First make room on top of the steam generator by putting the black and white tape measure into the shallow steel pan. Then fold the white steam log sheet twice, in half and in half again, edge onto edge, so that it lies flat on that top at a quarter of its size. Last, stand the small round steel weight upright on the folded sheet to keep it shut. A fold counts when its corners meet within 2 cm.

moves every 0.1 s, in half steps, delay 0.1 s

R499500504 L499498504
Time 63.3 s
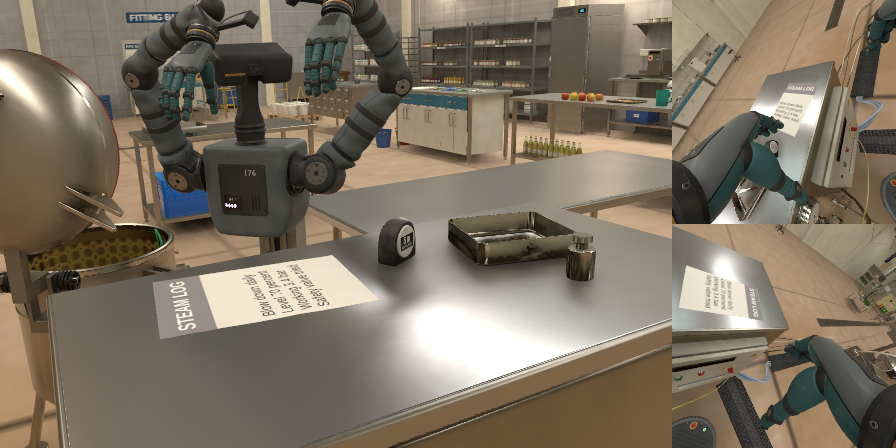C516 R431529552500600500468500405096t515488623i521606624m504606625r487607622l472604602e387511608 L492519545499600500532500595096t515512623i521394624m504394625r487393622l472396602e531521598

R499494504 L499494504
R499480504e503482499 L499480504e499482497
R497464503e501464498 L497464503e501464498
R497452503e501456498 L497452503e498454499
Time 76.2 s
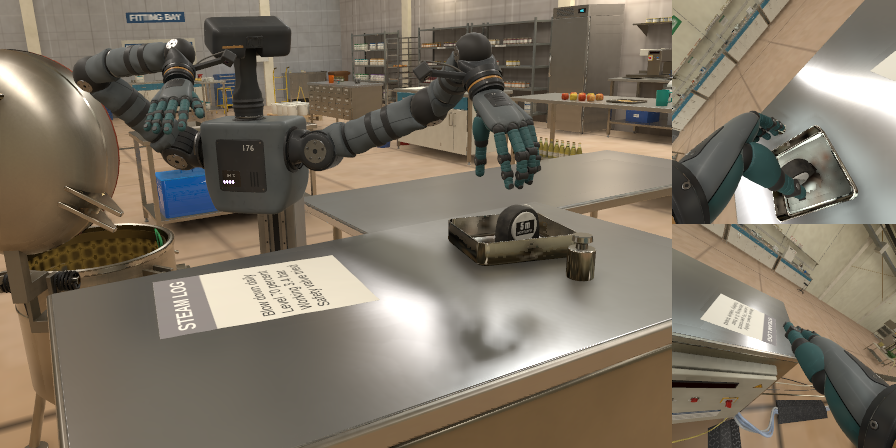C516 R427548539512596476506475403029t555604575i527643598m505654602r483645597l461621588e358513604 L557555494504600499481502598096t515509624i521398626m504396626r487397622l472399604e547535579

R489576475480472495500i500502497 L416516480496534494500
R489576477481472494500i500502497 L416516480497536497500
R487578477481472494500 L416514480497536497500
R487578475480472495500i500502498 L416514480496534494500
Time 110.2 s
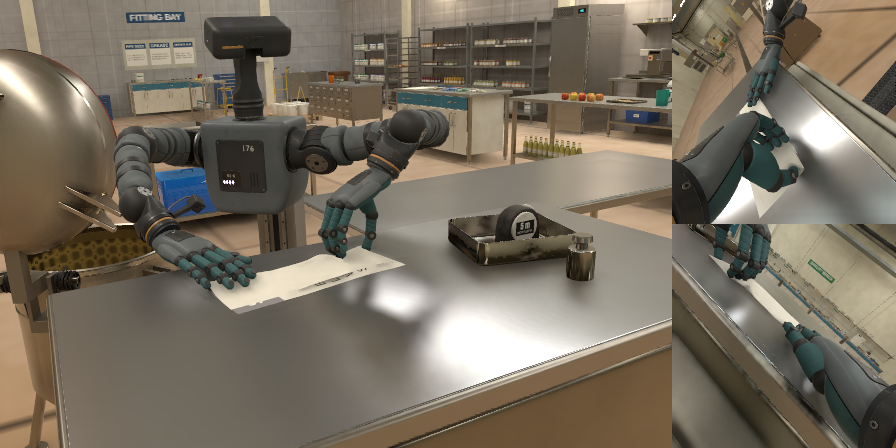C516 R446600481530593477570462439031t556604575i527645595m504654601r483645597l460623586e393547566 L502584498500600494593503537040t515481624i521426625m504426625r487425622l473423609e546544569

Rm500499502
R498504506i499499501r500498502 Lm500501501
Ri499498502m500498503 Lm500500501
R498504506501500503500i499497502m500497504
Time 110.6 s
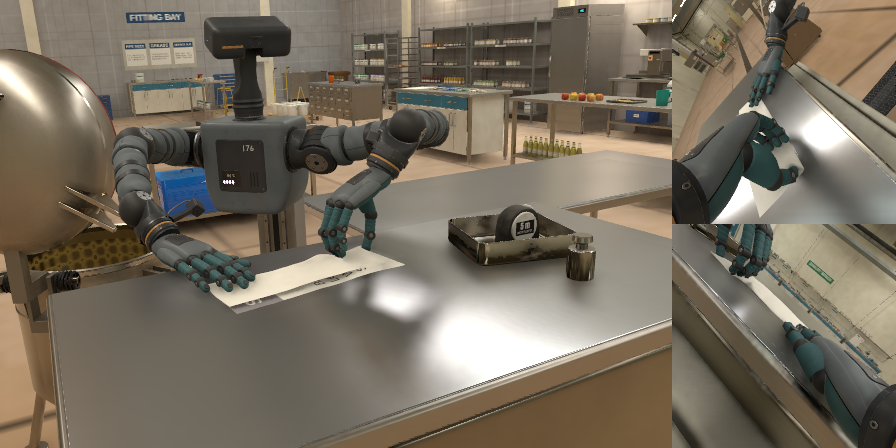C516 R446601481530592476569462439031t556604575i527645595m504655600r483646596l460623586e392547566 L502583498500600494593503537039t515481625i521426625m504426626r487425622l473423609e546544569

Ri500496503r499498503
Ri500497503
Rm500496504 Lm500500499
Ri500497504m500496504
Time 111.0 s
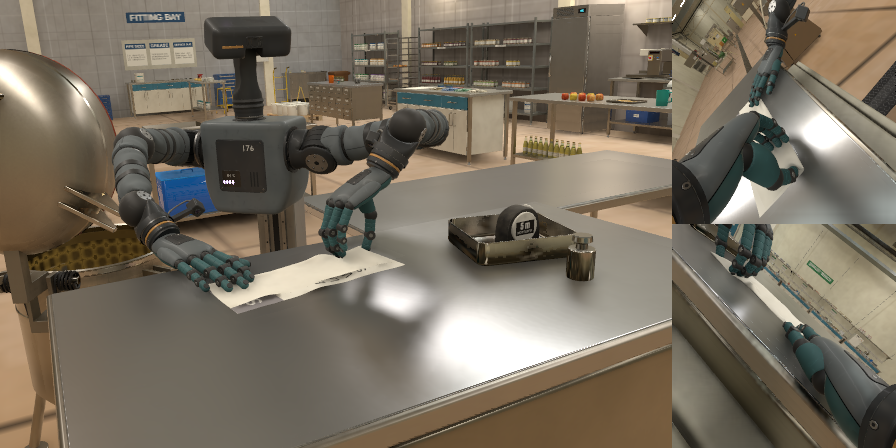C516 R446600481530592475569461439030t556604575i527643596m504655601r482645597l460623586e392547566 L502583498500600494593503537039t515481625i521426625m504426626r487425622l473423609e545544569

Lt503499500
Ri500498503m500496504r499498502
L499498504
L499480504
Rm500497504 L496460501499498502500t502503500i500496500m500496501r500496500l500496500
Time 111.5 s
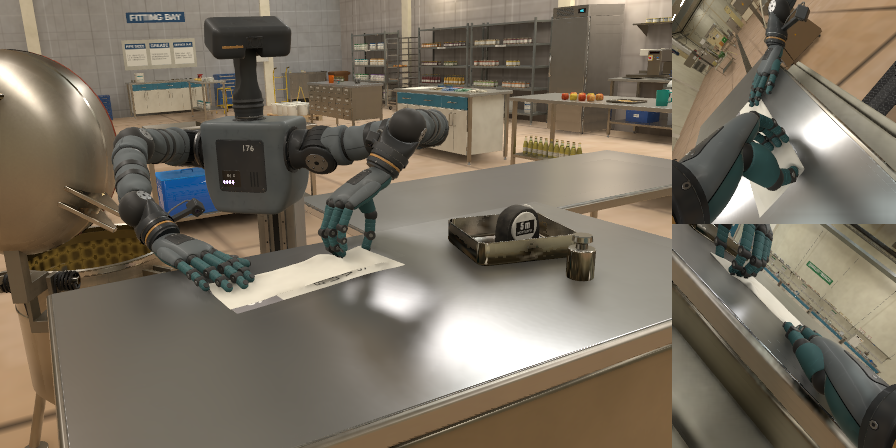C516 R446600481530592475569461439030t556604575i527643597m504654601r482645598l460623586e392547566 L502583498500600494593502537039t516480625i521426625m504426625r487425622l473423609e545544569

L484452492499488502500t499510500i500490500m500490501r500490500l500492500
Rm500496505 L474460483502478501500t498515500i500485500m500486500r500486500l500486499
L468478476502472501500t498518500i500483500m500483500r500484500l500485498
L465494473501468503500t499517500i500486500m500484500r500485499l500486496
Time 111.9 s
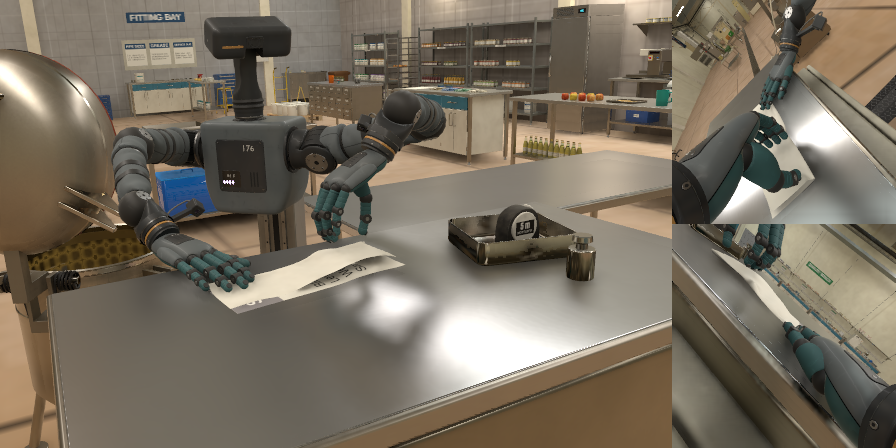C516 R446600481530592475569461439030t556604575i527643597m504654602r482645598l460623586e392547566 L498574495499600495588503547062t516492625i521414626m504414625r487414622l472411609e542538567

L463500473499466502500i500490500r500489499
Rr500498501 L463500473500466500500
Ri500498502 L462500475502466501500
Rr500499501 L463500473501466503500
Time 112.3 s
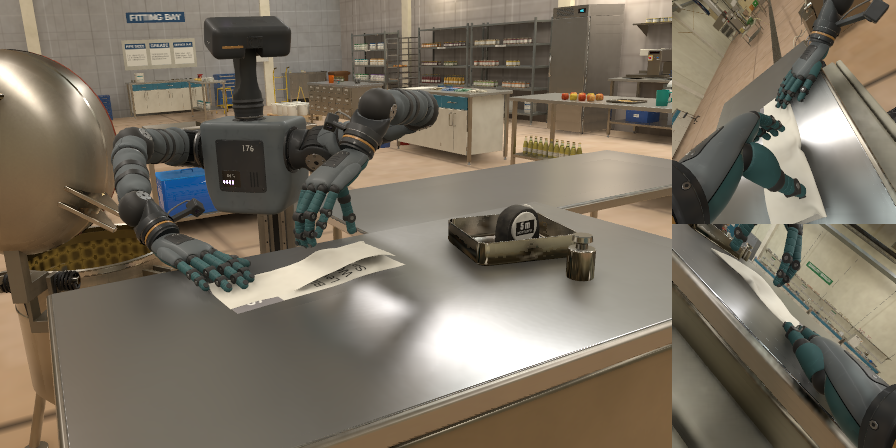C516 R446600481530592475569461439030t556604575i527643597m505654602r482644598l460623586e392547566 L490574488500600496573503568090t515506625i521401626m504401626r487400621l472401605e537532564

L465498473499466502500
L465498473499466502500
R499506508 L463500473502466501500
Rr501499501 L463500473502466501500
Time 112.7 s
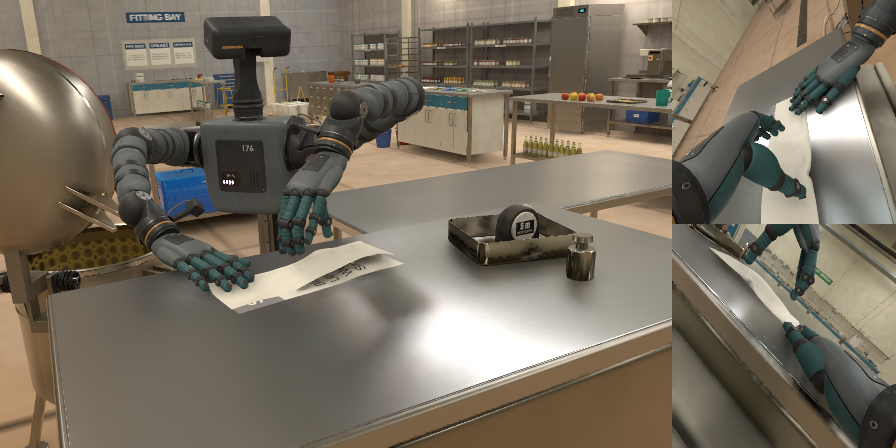C516 R446600481530592475569461439030t556604575i527643597m505654602r482644598l460623586e392547566 L483574481499600497553503585090t515506625i521401626m504401626r487400621l472401605e528524560

L463498473499466502500
Ri499499501r501500501 L465500473499466502500e446484473
L470508471500470500500e451498471
L477520473500476500500e460512468
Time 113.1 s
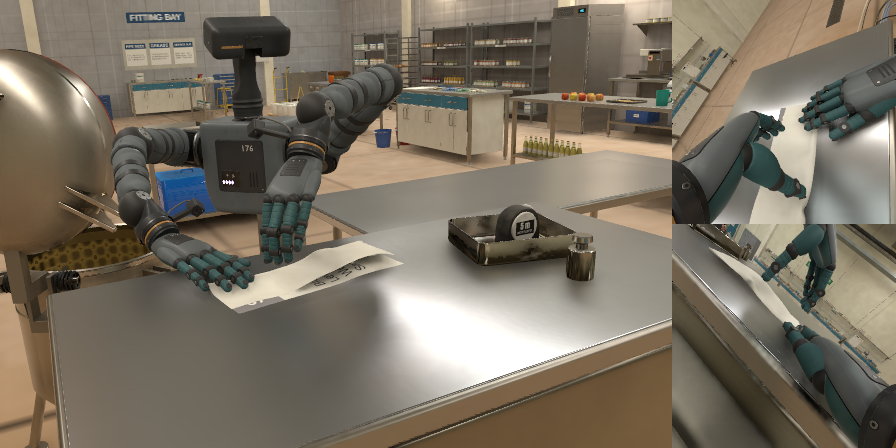C516 R446600481530592475569461439030t556604575i527643597m505654602r483645598l460623586e392547566 L475575474499600498530502595090t515506625i521401626m504401626r487400621l472401605e517520554

Rm499495505r500499500l500500499 L492532480499486502500e482522473
L504536489
L508532494
L504524499
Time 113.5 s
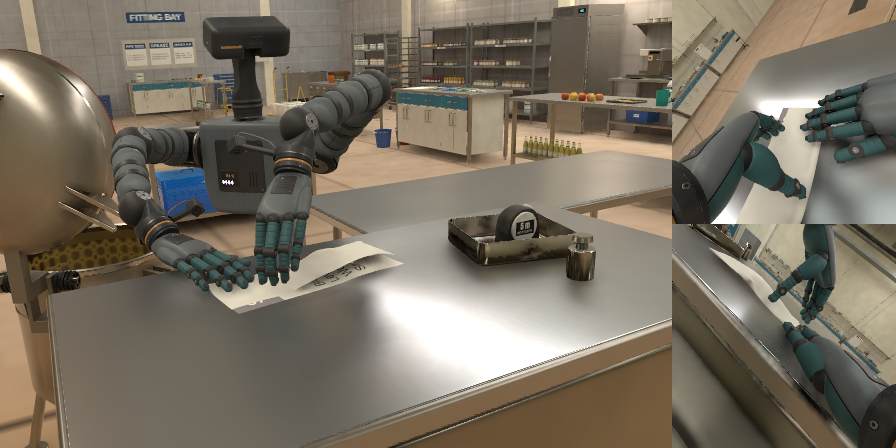C516 R446600481530592475569461439030t556604575i526643597m504654602r483645597l460622585e392546566 L474582469498600498521502598090t515506625i521401626m504401626r487400621l472401605e515524551

L499512502
Lt500498500i500501500r500503500l500502501
Ri500499501 Lt500492502i500504501m500502500r500505500l500504502
Lt500486502i500507501m500504500
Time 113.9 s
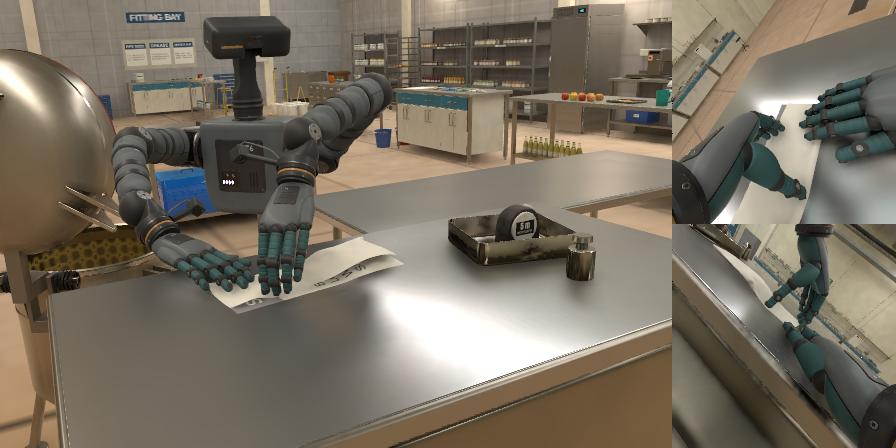C516 R446600481530592475569461439030t556604575i526643597m504654601r483644597l460623585e392547566 L474584469498600498521502598090t515507624i521401626m504401626r487402621l472402606e515524550

Rr500501500 Lr500503500
hold
Ri501499501 Lt501494501r500502500l500501501
Rm501495506 Lt501498500i500499500r500502500l500502501
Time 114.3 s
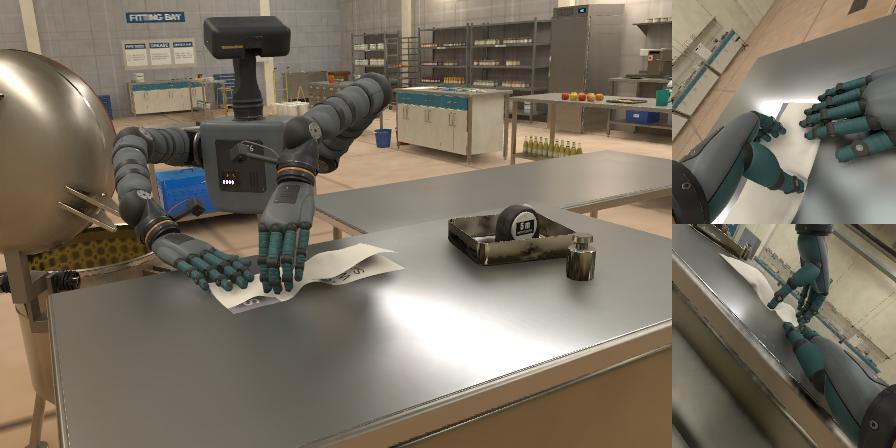C516 R446600481530592475569461439030t556604575i526643597m503654601r482646597l460623585e393547566 L474583469498600498521502598077t515498626i521408627m504404626r487406621l472405607e515524550

Rr500499500l500500501 Lt501500500i500498500
Ri500499502 Lt500501499i500497499m500499499
R500506506 Lt500502499
Rm501494506 Lt501502499m500499500r500501500
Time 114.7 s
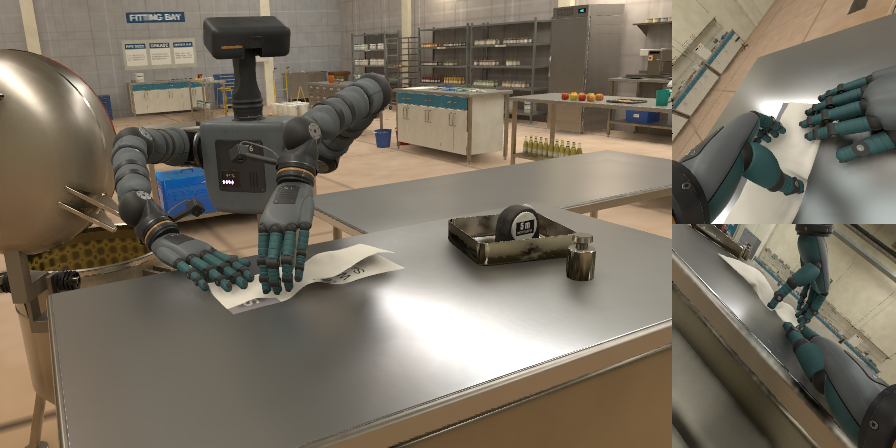C516 R445600481530592475569461439030t556604575i527644597m504654601r482645597l460623585e392547566 L474584469498600498521502598080t514500625i521405626m504404625r487407621l472407608e515524550

L501506504t501501500m500501501r500502500l500501500
Lt501500500i500501500
Lm500501500
hold
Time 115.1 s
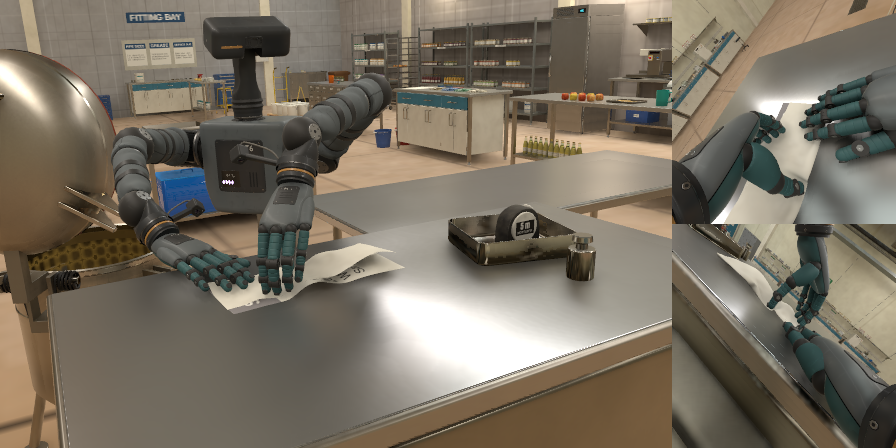C516 R446600481530592475569461439030t556604575i527643597m504654602r482645597l460623586e392547566 L474584469498600498521502598081t514501625i521405626m504405625r487409621l472408608e515524550

Lt501500500r500501500
Ri500499501 Ll500501501
R499496508
R497480509
R489472521m501495505
R476470540i500501499m500499501
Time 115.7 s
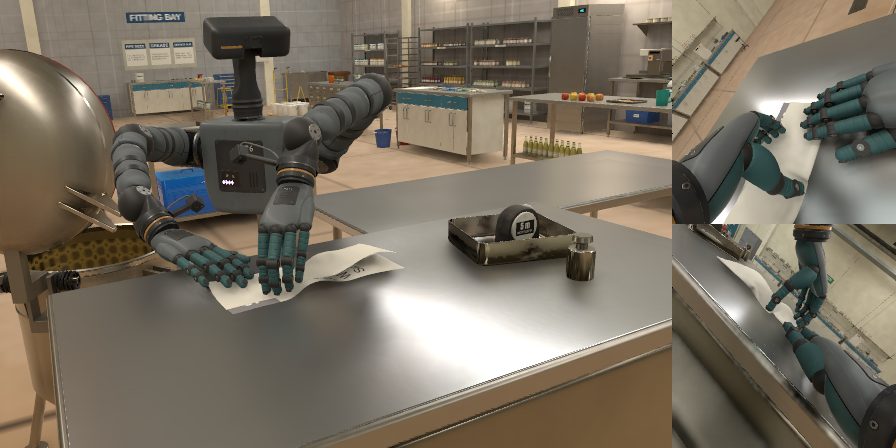C516 R445597482529593476570463439027t556604575i527643598m505648607r482645597l460623586e391543567 L474584468498600498521502598082t515502624i521405626m504405625r487410621l472409609e515524550

R464472555m500504496 Lm500501500
R460476562m499505495
R464480555e458462530
R475486542e478472522
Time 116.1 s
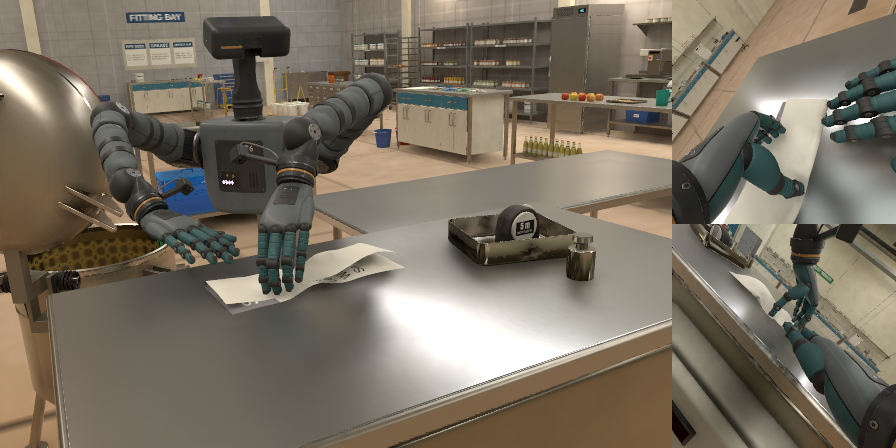C516 R437592494529593476570462439029t556604575i527644597m504653603r482645597l460623586e378531574 L474584469498600498521502598081t514502624i521405626m504405625r487410621l472409609e515524550

R485494525e490486511
R494498511e499496502
Re505502497
R499500504
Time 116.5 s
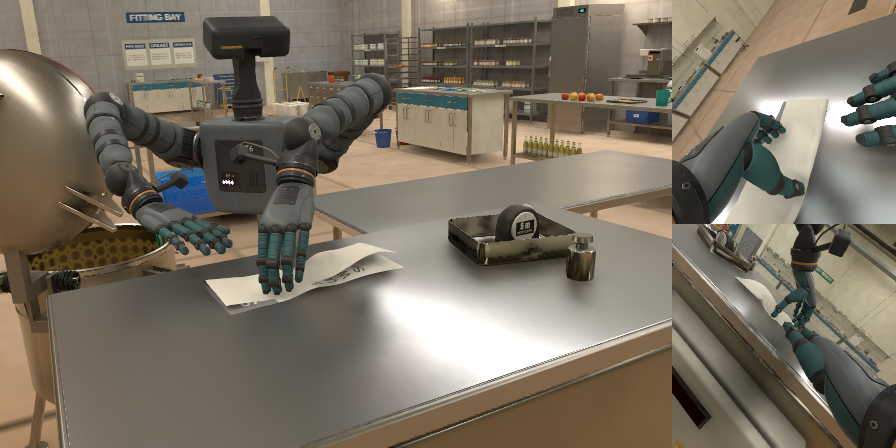C516 R435591497529593476570463439030t556604575i527644597m504653602r482645597l460623586e377529576 L474584469498600498521502598081t515502624i521405626m504405625r487410621l472409609e515524550

hold
R491500514499502497500
R480504529494506494500
R466506545491510489500
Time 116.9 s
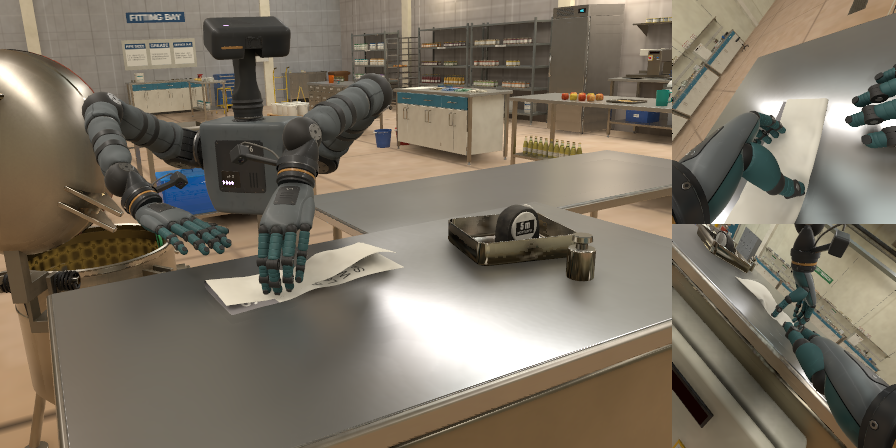C516 R433591499530592474568460438030t556604575i527644597m504653602r482645597l460623586e371530578 L474584469498600498521502598081t515502624i521405626m504405625r487410621l472409609e515524550

R454510561490514486500
R448514571489516484500 L494504513501510498500
R447518575487516483500e390612577 L486504523501522498500
R455530565488514485500 L480504527500530500500
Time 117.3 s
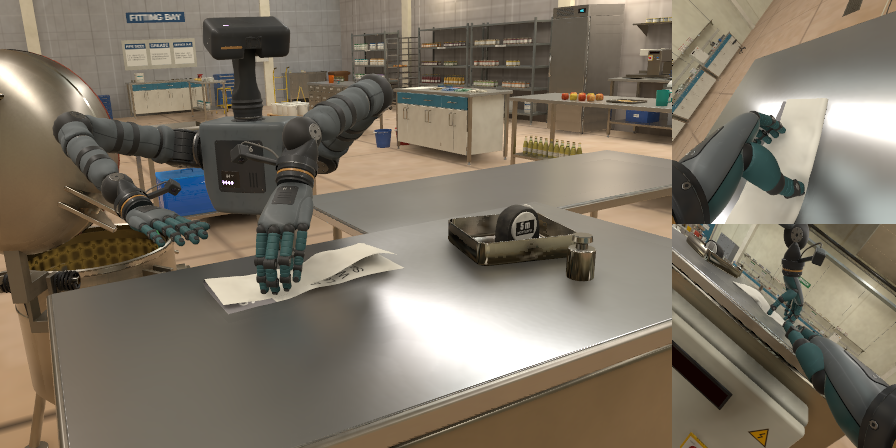C516 R423593513537585462555447435030t556604575i527644597m504653602r482645597l460623586e348546592 L473584470499600499529502596081t515502624i521405626m504405625r487410621l472409609e517525551

R466554550491510489500 L480504529500534500500
R485566526494506494500e483612537 L480504529500534500500
R502570507e504590514 L480504529500534500500
R506562500e511568504 L480504529500536500500
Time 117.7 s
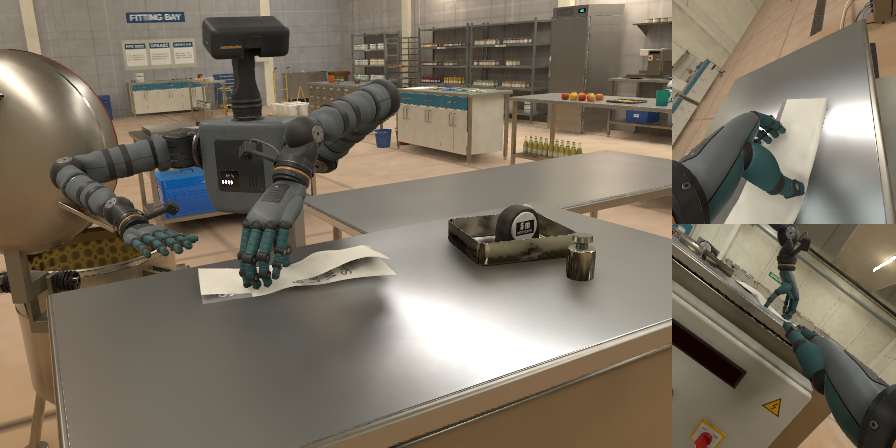C516 R419606519539581456548441435030t556604575i527644597m504653602r482645597l460623586e341571602 L468584476499600499552502586081t515502624i521405626m504405625r487410621l472409609e520528551

R506544500e513546500 L480504529502534501500
R504524501 L480506529502534501500
R501508503 L480506529500534500500
L479506531502534501500
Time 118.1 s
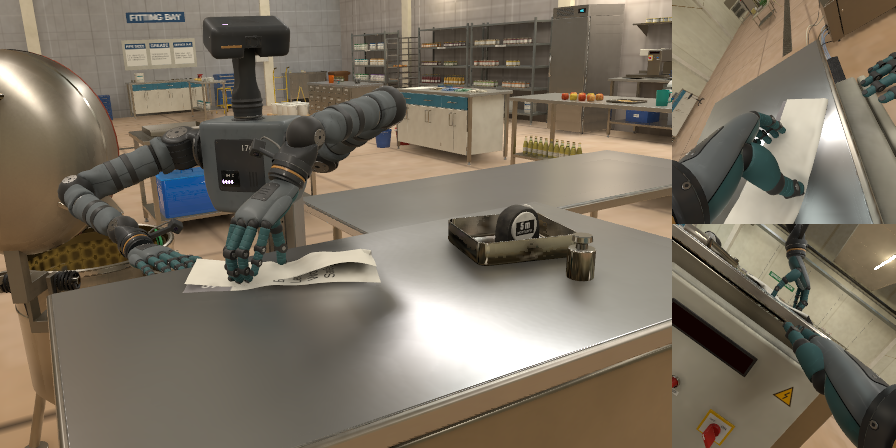C516 R420613518539581456548441435030t556604575i527644597m504653602r482645597l460623586e343578602 L464584481499600499572502570081t514502624i521405626m504405625r487410621l472409609e522531550

L479506531502536501500
L480506529502536501500
L480506529502534501500
L479506531502534501500
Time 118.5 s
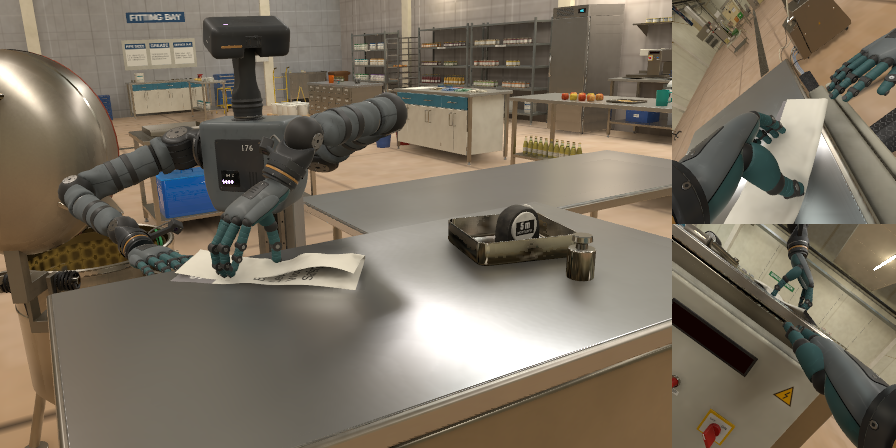C516 R420613518539581456548441435030t556604575i527644597m504653602r482645597l460623586e343578602 L459584486498600500587502549082t514502624i521405626m504405625r487410621l472409609e522534549

L477506530502534501500
L477506530500534500500
L480506529500532500500
L486506523503522499500
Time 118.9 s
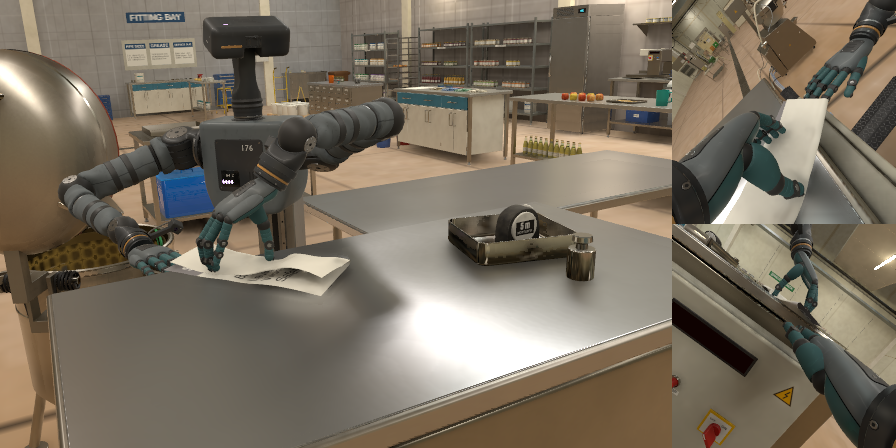C516 R420613518539581456548441435030t556604575i527644597m504653602r482645597l460623586e343578602 L455584491498600500596502527082t514503624i521405626m504406625r487410621l472409609e520536547

L494506513502510501500
hold
Lr500501500
hold
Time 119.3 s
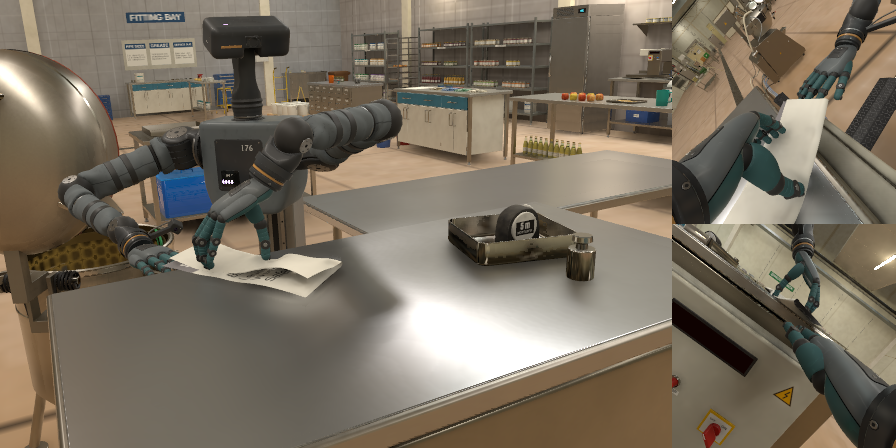C516 R420613518539581456548441435030t556604575i527644597m504653602r482645597l460623586e343578602 L454584492498600500597502523082t514503624i521405626m504406625r487410621l472409609e520537546

hold
hold
R502500501
hold
R501500503
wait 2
L501482504
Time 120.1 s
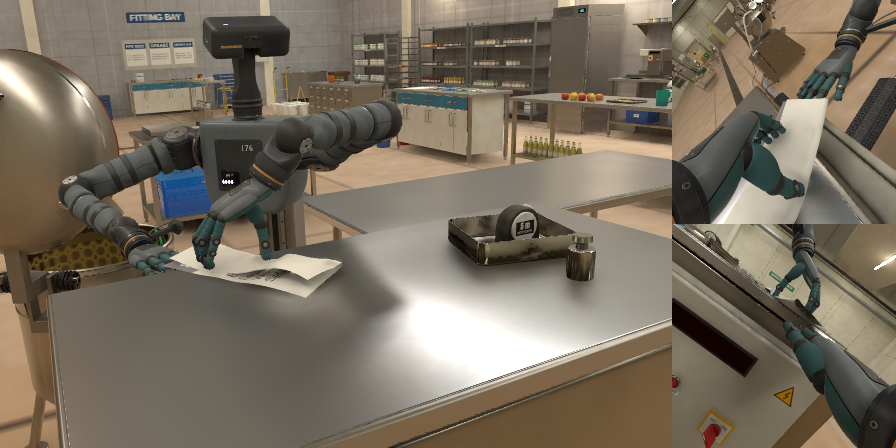C516 R420613518539581456548441435030t556604575i527644597m504653602r482645597l460623586e343578602 L454584492498600500597502523082t514503624i521405626m504406625r487411621l472409609e520537546

L503460503t501497500i500501500
L511442498502494501500t500491501i500505500m500502500
L526442492503486503500t500483501i500509501m500505500
L547464480503478505500t500499500i500501500m500502500r500503500l500502501
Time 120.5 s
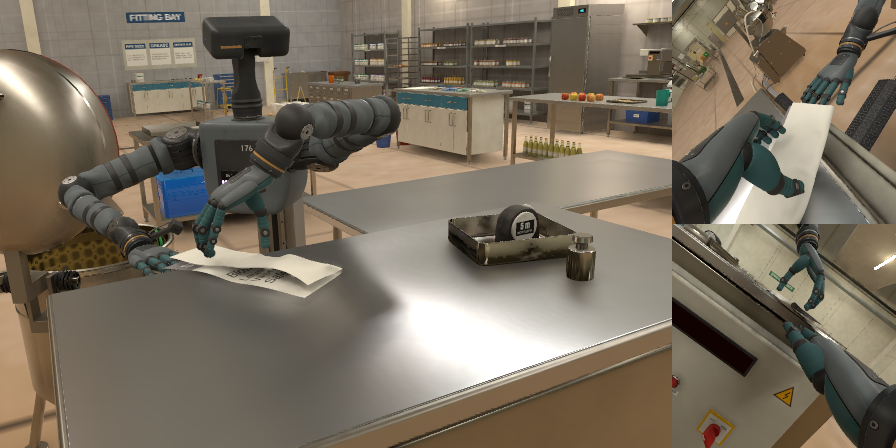C516 R420613518539581456548441435030t556604575i527644597m504653602r482645597l460623586e343578602 L456575491498600502597502526074t515497625i521409626m504407625r487411621l472409609e519533548

L565488469504470506500t500499499i500503499m500506500r500506500l500505501
L573498466506466506500t500502499i500506499m500505500
L572500467506464506500i500503499m500505500r500504500l500504500
L570498467506464506500t500496500i500505500m500505500
